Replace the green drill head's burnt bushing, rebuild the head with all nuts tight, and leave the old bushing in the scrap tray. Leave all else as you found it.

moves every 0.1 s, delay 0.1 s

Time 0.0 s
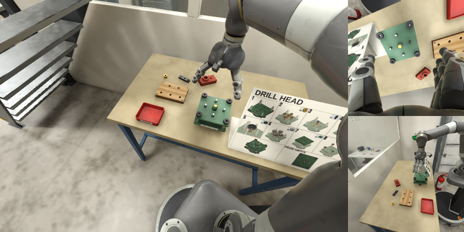C556 R543601362500600500422500563152t500408676i530590678m500590678r470590678e553524264 E539556

hold
R500498500
R500493500e500493500
R500486500e500485500
R500480500e500480500
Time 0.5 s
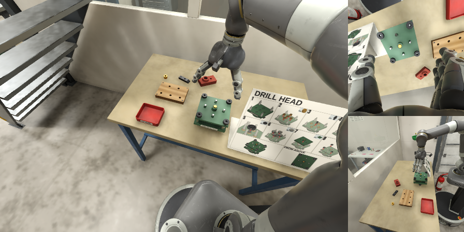C556 R543601362500600500422500563152t500408676i530590678m500590678r470590678e553524264 E539556

R500476500e500479500
R501475500e500479500
R501476500e500479500
R500479499e500479500
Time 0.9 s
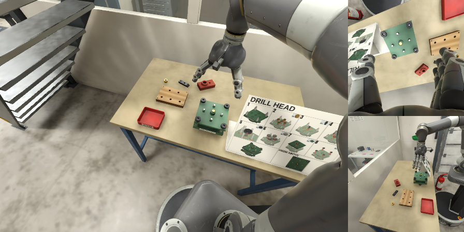C556 R543600362500600500422500563152t500408676i530590678m500590678r470590678e553524264 E539556

R499480499e500479500
R500479500e500479500
R500479500e500479500
R500480500e500479500
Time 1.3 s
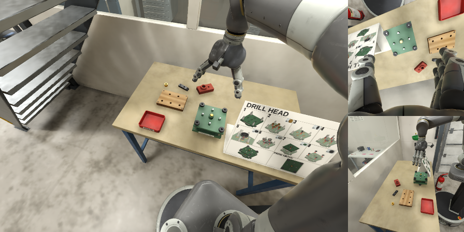C556 R543600362500600500422500563152t500408676i530590678m500590678r470590678e553524263 E539556

R500479500e500479500
R500479500e500479500
R500480500e500479500
R500484500e500479500
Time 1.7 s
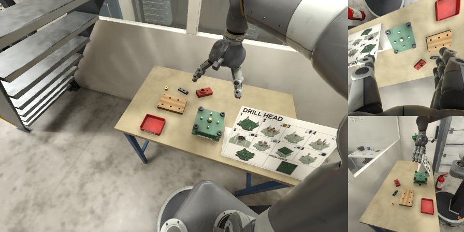C556 R543600362500600500422500563152t500408676i530590678m500590678r470590678e553525264 E539556

R500491500e500485500
hold
hold
hold
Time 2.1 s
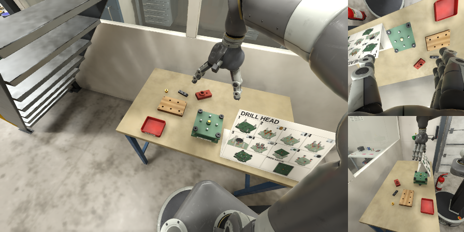C556 R543602362500600500422500563152t500408676i530590678m500590678r470590678e552524264 E539556

hold
hold
E496500
E478500
E450499
